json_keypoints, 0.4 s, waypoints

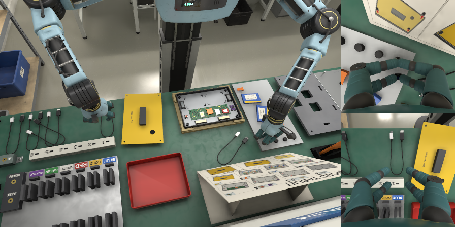R 362 -422 941, -25 -1 -97, -2 100 0, 31, tips 19 -24 131, 19 24 131, -19 24 131, -19 -24 131. L 538 244 828, 25 9 -97, 35 -94 0, 0, tips 19 5 107, 19 -5 107, -19 -10 110, -19 10 109. Base. Camera 797 -270 1631, -49 14 -86, 20 98 5
{"right": {"points": [391.5, -421.6, 1057.3, 362.1, -448.0, 941.1, 361.2, -396.6, 941.0], "thumb": [18.6, -24.1, 131.3], "index": [18.6, 23.5, 130.9], "middle": [-18.6, 23.9, 130.8], "ring": [-18.6, -23.5, 130.7]}, "left": {"points": [508.0, 233.8, 944.1, 541.2, 234.7, 828.4, 534.3, 253.5, 828.3], "thumb": [18.6, 5.2, 107.5], "index": [18.6, -5.5, 107.3], "middle": [-18.6, -9.8, 109.5], "ring": [-18.6, 10.2, 109.3]}, "base": [0.0, 0.0, 0.000]}

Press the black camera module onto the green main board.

{"right": {"points": [391.5, -421.0, 1057.0, 362.0, -447.9, 940.9, 361.5, -396.6, 940.5], "thumb": [18.6, -24.2, 131.4], "index": [18.6, 23.4, 131.3], "middle": [-18.6, 23.2, 131.0], "ring": [-18.6, -22.7, 131.1]}, "left": {"points": [508.4, 234.1, 964.7, 540.8, 234.4, 848.7, 534.0, 253.3, 848.6], "thumb": [18.6, 0.3, 103.8], "index": [18.6, 2.4, 100.6], "middle": [-18.6, 1.9, 101.1], "ring": [-18.6, -1.0, 101.0]}, "base": [0.1, -0.4, 0.000]}
